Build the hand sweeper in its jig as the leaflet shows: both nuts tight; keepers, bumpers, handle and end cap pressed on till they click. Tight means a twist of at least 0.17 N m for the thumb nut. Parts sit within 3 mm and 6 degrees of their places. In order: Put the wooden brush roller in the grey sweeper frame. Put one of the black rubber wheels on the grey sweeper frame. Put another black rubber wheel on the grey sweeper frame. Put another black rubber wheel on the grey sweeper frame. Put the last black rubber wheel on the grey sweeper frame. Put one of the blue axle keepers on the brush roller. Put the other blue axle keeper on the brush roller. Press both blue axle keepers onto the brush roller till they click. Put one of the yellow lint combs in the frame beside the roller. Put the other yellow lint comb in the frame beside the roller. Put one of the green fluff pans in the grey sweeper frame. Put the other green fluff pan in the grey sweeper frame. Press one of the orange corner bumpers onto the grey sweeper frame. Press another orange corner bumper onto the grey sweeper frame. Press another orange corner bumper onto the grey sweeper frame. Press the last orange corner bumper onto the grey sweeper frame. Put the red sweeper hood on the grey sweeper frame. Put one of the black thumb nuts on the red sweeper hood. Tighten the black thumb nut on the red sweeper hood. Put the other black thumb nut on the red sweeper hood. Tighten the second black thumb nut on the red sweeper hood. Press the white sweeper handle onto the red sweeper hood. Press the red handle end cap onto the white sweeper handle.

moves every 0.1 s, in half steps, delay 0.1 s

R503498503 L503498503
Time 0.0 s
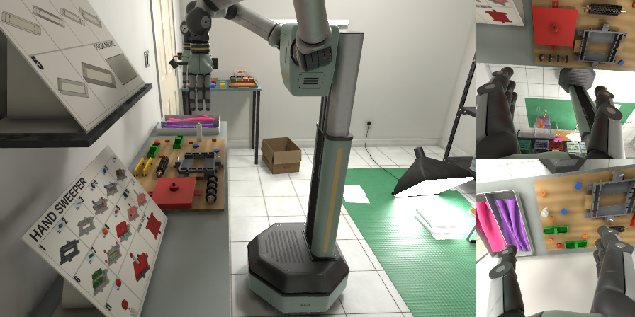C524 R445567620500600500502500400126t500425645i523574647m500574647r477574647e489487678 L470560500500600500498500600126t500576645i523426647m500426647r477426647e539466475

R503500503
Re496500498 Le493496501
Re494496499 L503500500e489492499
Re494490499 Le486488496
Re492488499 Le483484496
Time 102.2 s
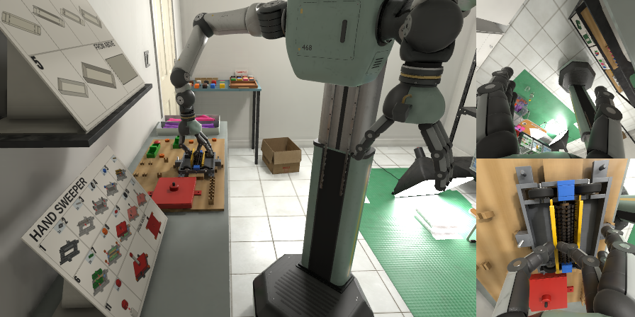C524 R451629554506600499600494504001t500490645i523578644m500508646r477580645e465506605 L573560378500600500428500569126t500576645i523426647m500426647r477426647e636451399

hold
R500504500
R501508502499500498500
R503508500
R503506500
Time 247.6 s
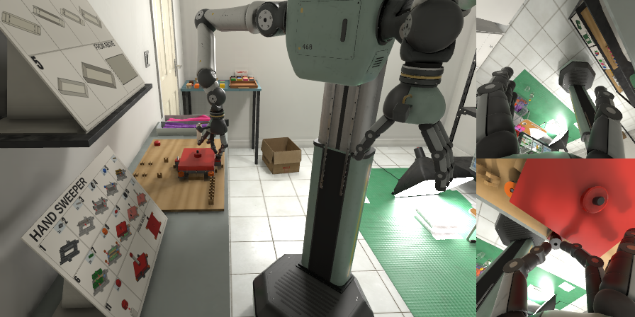C524 R478628554501600500432500573013t500484645i523603629m500515647r477598633e466502607 L573560378500600500428500569126t500576645i523426647m500426647r477426647e636450399

R501504502500588500500
R503502500500608500500t500499500
R503502500500614500500
R503502500500614500500
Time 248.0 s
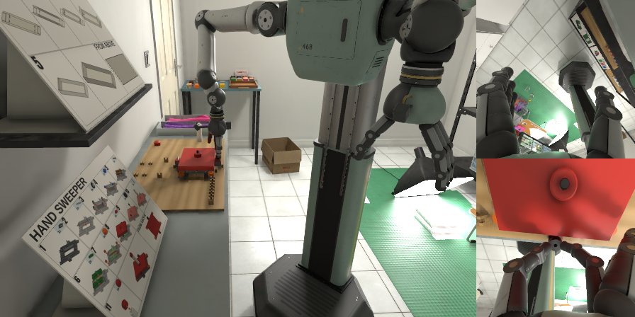C524 R478629555500600500488500599013t500484645i523603629m500515646r477598633e466503607 L573560378500600500428500569126t500576645i523426647m500426647r477426647e635450399

R504502499500614500500
R504502499498612501500
R503502497498614501500
R503502497500614500500
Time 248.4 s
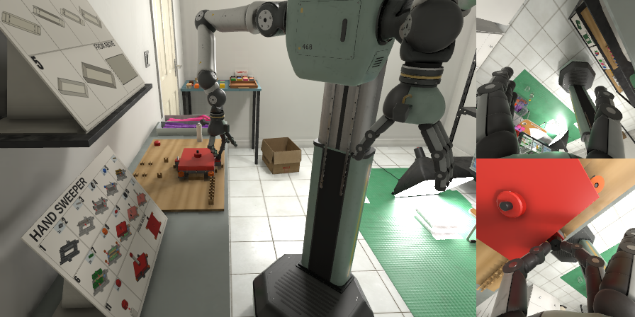C524 R478629555500600500566500575014t500483645i523603629m500515646r477598633e466503607 L573560378500600500428500569126t500576645i523426647m500426647r477426647e635450399

R503502497500614500500m500500501
R500502497498614501500
R500502497498614501500
R500502497500614500500
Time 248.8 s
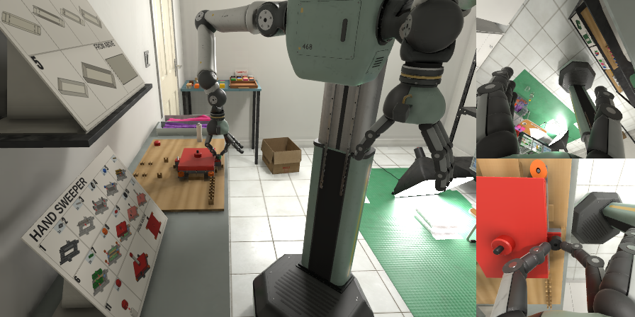C524 R478629555500600500600500502015t500483645i523603629m500515647r477598633e466503607 L573560378500600500428500569126t500576645i523426647m500426647r477426647e635450399

R499502498500614500500t500501500
R499502498498616501500
R497502500498612501500
R497502500500614500500
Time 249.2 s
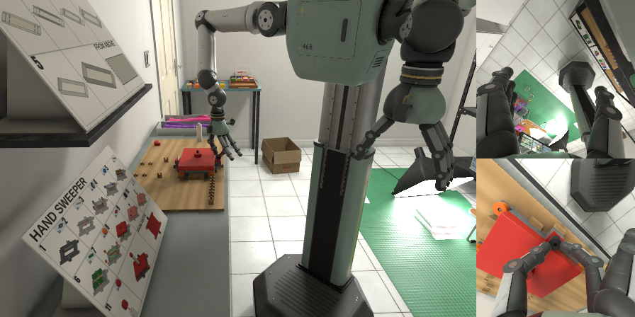C524 R478629555500600500568500427014t500483645i523603629m500515647r477598633e466503607 L573560378500600500428500569126t500576645i523426647m500426647r477426647e635450399

R499502498500612500500
R499502498501614502500
R498502501501614502500
R498502501500614500500
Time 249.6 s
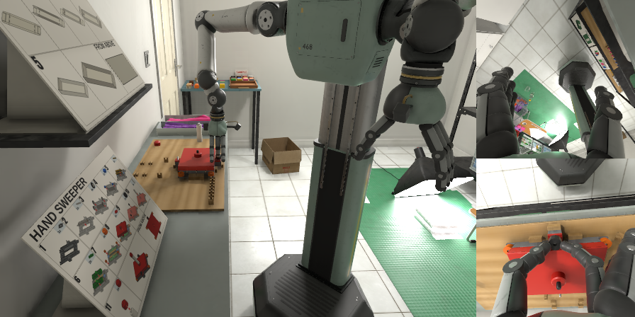C524 R478629554500600501492501400014t500483645i523603629m500515647r477598633e466503607 L573560378500600500428500569126t500576645i523426647m500426647r477426647e635450399

R498502501498608501500
R498502501498568501500
R501502502500528500500
Rt500502499m500499499
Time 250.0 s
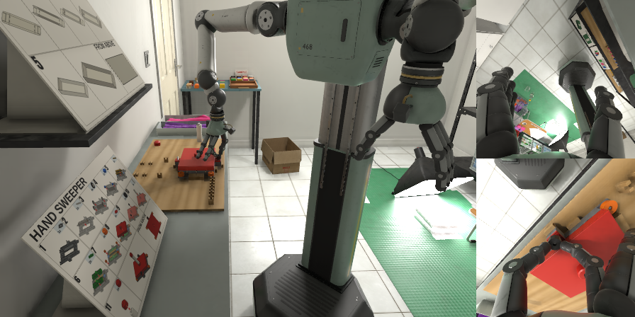C524 R478629555500600500437500422015t500483645i523603629m500515647r477598633e466503607 L573560378500600500428500569126t500576645i523426647m500426647r477426647e635450399

R500502500
R500500500
R500492500
R498486501498492501500m500499500
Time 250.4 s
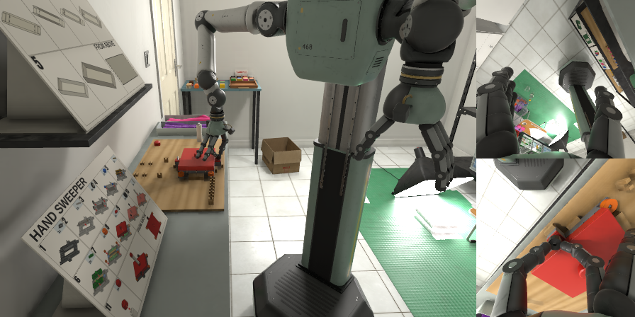C524 R478629555500600500436501423014t500483645i523603629m500515646r477598633e466503607 L573560378500600500428500569126t500576645i523426647m500426647r477426647e635450399

R501488502500454500500t500501500
R504496502500412500500t500500501
R503498500500392500500
R501500502500390500500t500499500
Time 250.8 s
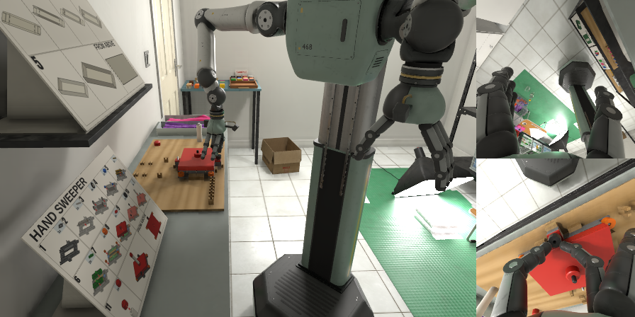C524 R478627555500600500474500403013t500484645i523603629m500514646r477598633e466501607 L573560378500600500428500569126t500576645i523426647m500426647r477426647e636450399

R501500502500388500500m500501500
R501500502500388500500
R503498500500388500500
R503498500500388500500
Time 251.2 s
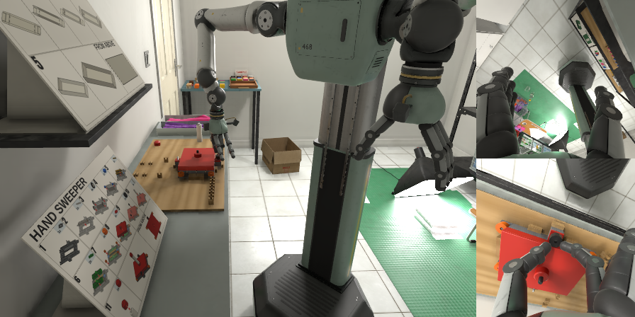C524 R478627555500600500555500417014t500484645i523603629m500515646r477598633e466502607 L573560378500600500428500569126t500576645i523426647m500426647r477426647e636450399

R501498502498390501500
R503498503498390501500
R503498503500388500500
R503500500500388500500
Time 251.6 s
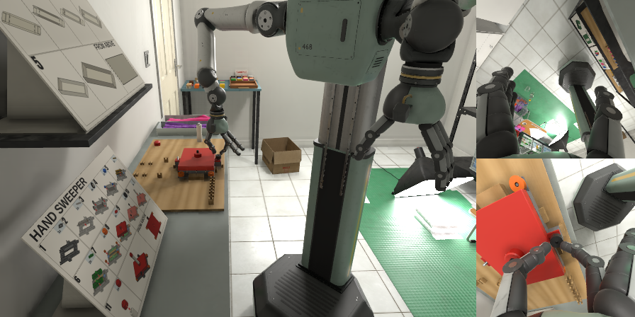C524 R478627555500600500599500484014t500484645i523603629m500515646r477598633e466501607 L573560378500600500428500569126t500576645i523426647m500426647r477426647e636450399

R502500499500388500500
R503500500500390500500
R501498502500390500500
R501498502500386500500
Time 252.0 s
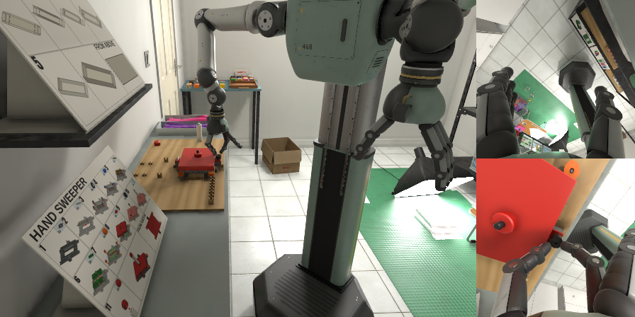C524 R478627555500600500578500562014t500484645i523603629m500515646r477598633e466502607 L573560378500600500428500569126t500576645i523426647m500426647r477426647e636450399

R501498502498388501500
R503500500498388501500
R503498500500390500500
R503498500500390500500
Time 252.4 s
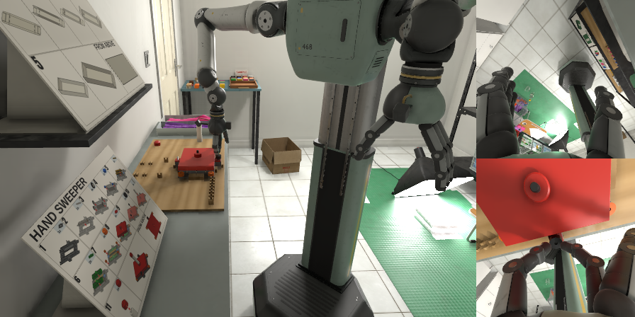C524 R478627555500600500505500600014t500484645i523603629m500515646r477598633e466501607 L573560378500600500428500569126t500576645i523426647m500426647r477426647e636450399

R501500502500390500500
R501502502500394500500
R503508500500434500500
R503512500500486500500
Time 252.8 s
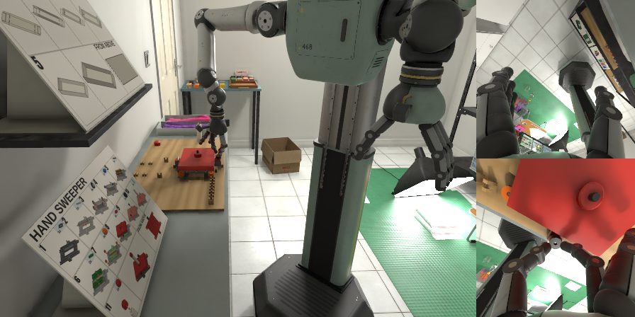C524 R478628554500600500434500576014t500484645i523603629m500515646r477598633e466502607 L573560378500600500428500569126t500576645i523426647m500426647r477426647e636450399

R501510502500542500500
R501504502500586500500
R504504502500606500500m500500501
R503504500500610500500
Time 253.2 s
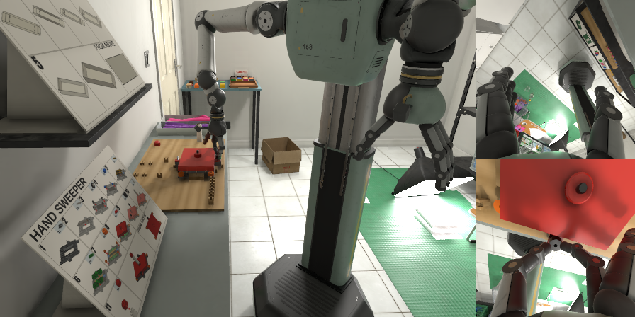C524 R478629555500600500467500595014t500483645i523603629m500515646r477598633e466503607 L573560378500600500428500569126t500576645i523426647m500426647r477426647e636450399

R503504500500612500500
R503504500498612501500t500500501m500500502
R504504499498610501500
R502504499500612500500
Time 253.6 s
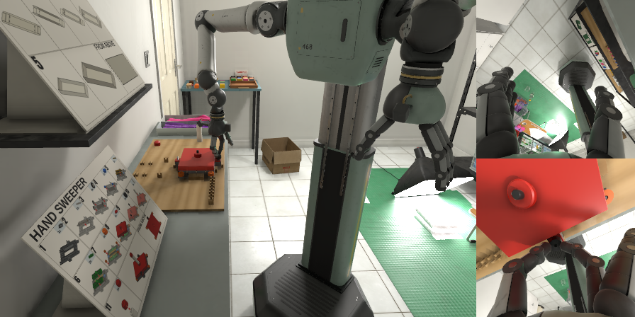C524 R478629555500600500546500589014t500483645i523603629m500515646r477598633e466503607 L573560378500600500428500569126t500576645i523426647m500426647r477426647e635450399

R502504499500614500500
R500504497498612501500
R500504497498610501500
R500504497498612501500
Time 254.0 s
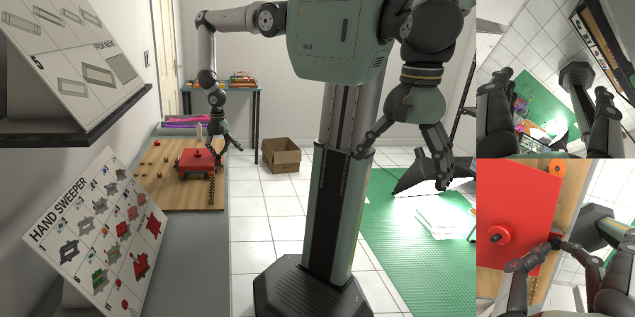C524 R478629555500600500596500527014t500483645i523603629m500515647r477598633e466503607 L573560378500600500428500569126t500576645i523426647m500426647r477426647e635450399

R499504498498612501500
R499504498498614501500t500501499
R499504498500614500500m500501501
R499504498500612500500
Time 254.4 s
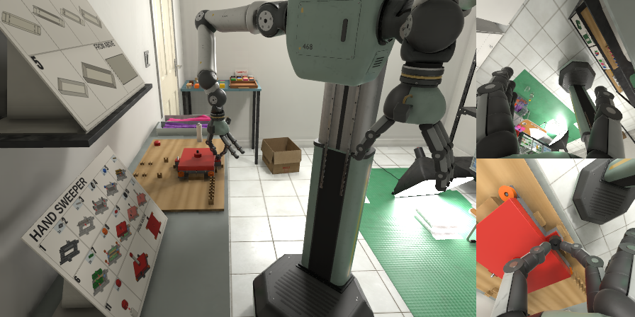C524 R478629555500600500585500448013t500483645i523603629m500514647r477598633e466503607 L573560378500600500428500569126t500576645i523426647m500426647r477426647e635450399

R497504500498610501500
R500504503501612502500
R501502502500610500500
R501502502500612500500
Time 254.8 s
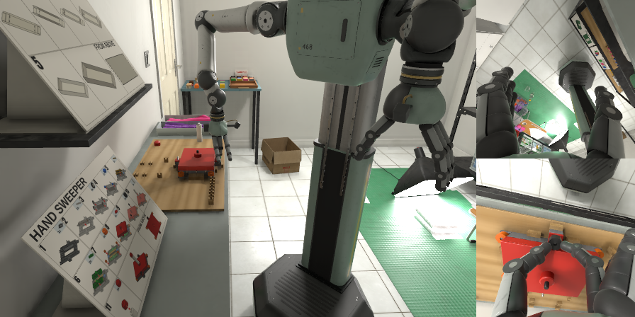C524 R478629554500600500521500402014t500484645i523603629m500515647r477598633e466503607 L573560378500600500428500569126t500576645i523426647m500426647r477426647e635450399

R501502502500612500500
R501502502500606500500
R503502500500566500500m500499500
hold
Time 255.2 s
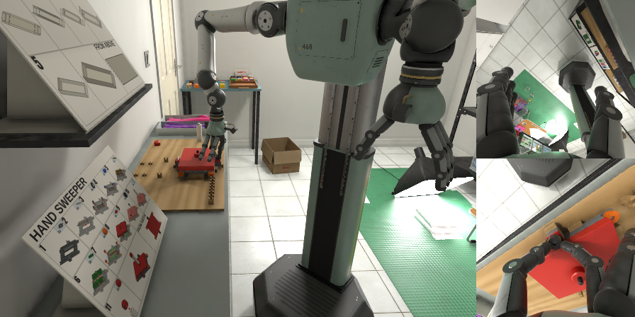C524 R478629555500600500448500415015t500484645i523603629m500516648r477598633e466503607 L573560378500600500428500569126t500576645i523426647m500426647r477426647e635450399

Rm500498499
hold
R503500500t500498501m500499499
R503492500t500494501m500504499
R503486500498496501500t500489501m500508499
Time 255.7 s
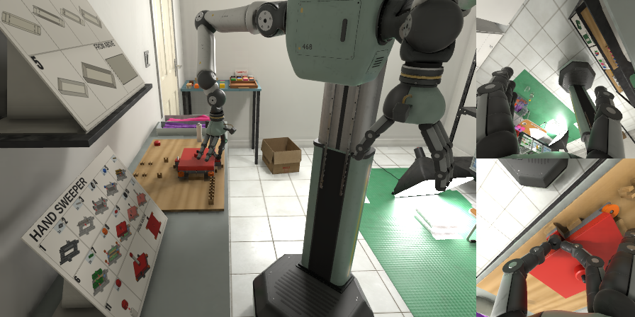C524 R478629555500600500444501417015t500483645i523603629m500516647r477598633e466503607 L573560378500600500428500569126t500576645i523426647m500426647r477426647e635450399

R503488500497470503500t500490500
R503494503493440504500t500494500
R503498503490426503500t500499499
R501498502488424502500
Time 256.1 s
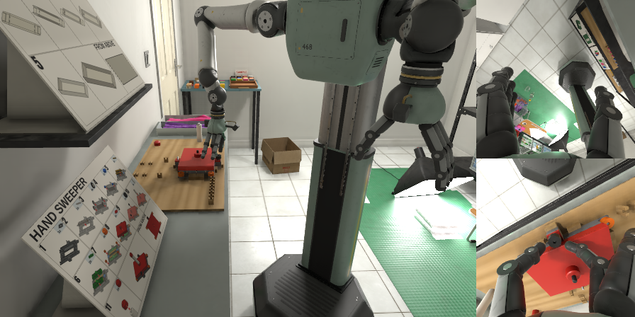C524 R478627555499600497471496404032t500474645i523603629m500523646r477598633e466499607 L573560378500600500428500569126t500576645i523426647m500426647r477426647e636450399

R500498503490424500500
R498500501490428500500
R502508499493456501500
R503514500497484500500
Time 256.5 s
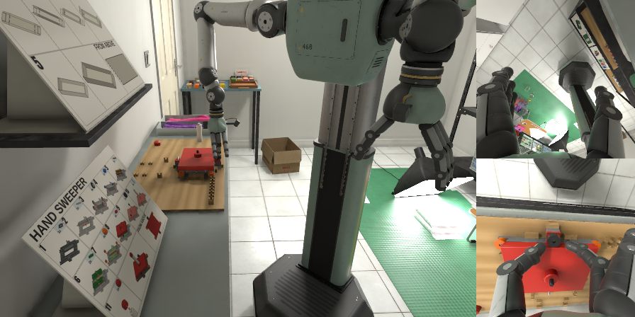C524 R478628554503599490524489403031t500475645i523603629m500524646r477598633e466495607 L573560378500600500428500569126t500576645i523426647m500426647r477426647e636450399

R501516502
R501514502500500500500
R503510503
R501506502
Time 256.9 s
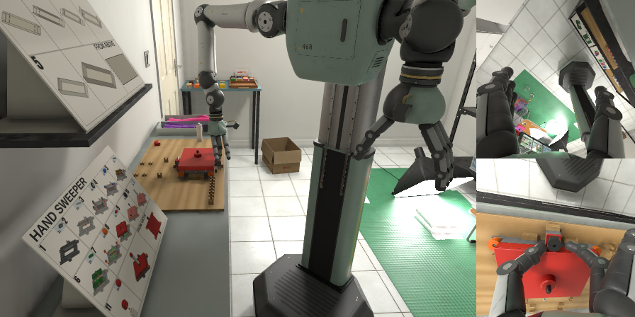C524 R478631554503599489526489404031t500476644i523603629m500524646r477598633e466498607 L573560378500600500428500569126t500576645i523426647m500426647r477426647e636450399

R503502500t500499501
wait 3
R501500502t500503500m500497500
R501502502t500506500m500496501
hold
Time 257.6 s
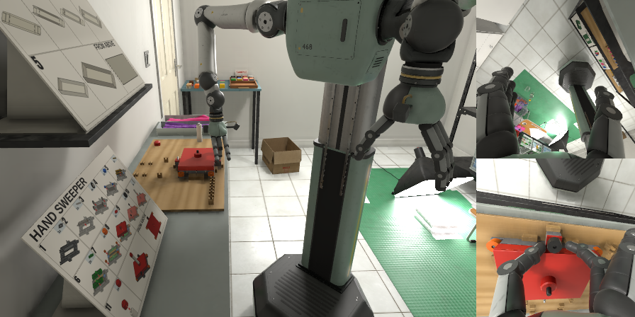C524 R478632555503599489526489404031t500475645i523603629m500523646r477598633e466499607 L573560378500600500428500569126t500576645i523426647m500426647r477426647e635450399

Rt500506500m500495500
Rt500500499m500494500
Rt500499500m500494500
Rt500508497m500490496r500504496
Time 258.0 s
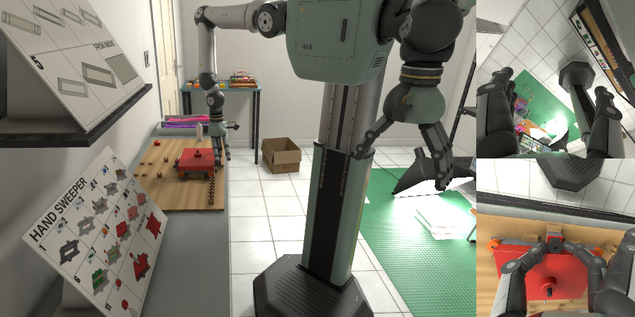C524 R478632555503599489526489404022t500479645i523603629m500519647r477598633e466499607 L573560378500600500428500569126t500576645i523426647m500426647r477426647e635450399

R503500500500502500500t500521491i500497503m500473486r500502498
R501500502500518500500t500533483i500494505m500459473r500499501
R503500500500536500500t500535481i500492506m500456469r500496503
R503498500500546500500i500493505r500495504
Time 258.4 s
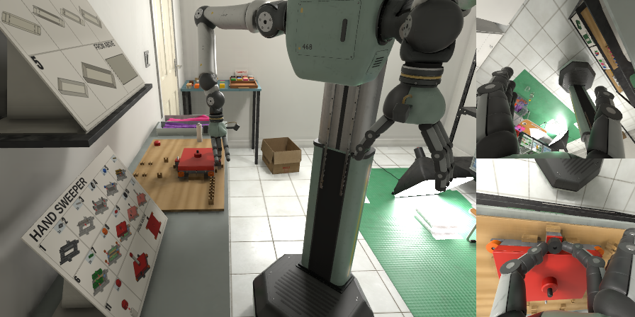C524 R478632555503599489521489403018t500481644i523600631m500516646r477597634e466499607 L573560378500600500428500569126t500576645i523426647m500426647r477426647e635450399

R503498500500548500500t500532482i500494505r500495504
R504498499500550500500i500493504r500495504
R504496499498548501500i500493504
R504498499498528501500i500493504
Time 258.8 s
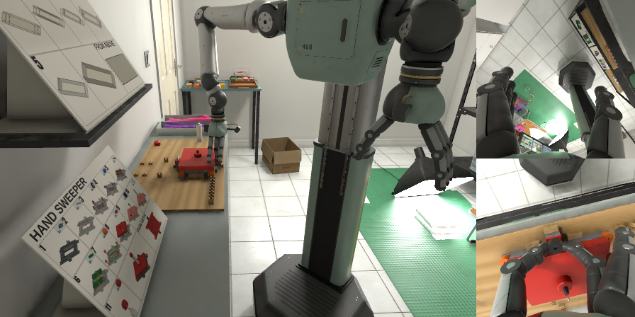C524 R478632555499599489485489402017t500482644i523593637m500516646r477591638e466499607 L573560378500600500428500569126t500576645i523426647m500426647r477426647e635450399

R503498497500510500500i500493504
Rt500532483i500493504
Ri500493504
Rt500525488i500496502m500464479
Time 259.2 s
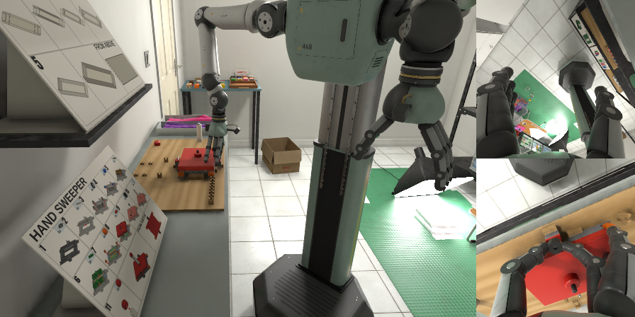C524 R478632555497599490473489404017t500482644i523583642m500516646r477587641e466500607 L573560378500600500428500569126t500576645i523426647m500426647r477426647e635450399

R502496499500498500500t500509497i500501499m500486495r500501500
R502496499500494500500t500499500i500504498m500500501
R502498499498482501500m500501500
R503498500498466501500
